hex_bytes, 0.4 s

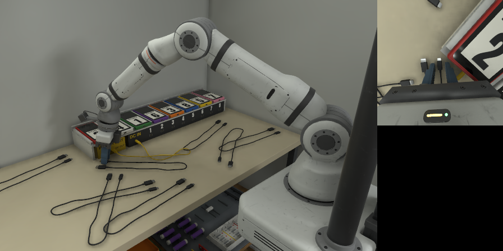R -293 584 962, -17 98 1, 4 0 100, 24. Base. Camera 600, 0 43 90, 100 0 0

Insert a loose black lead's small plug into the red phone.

7F480580C800800800FFF800800800
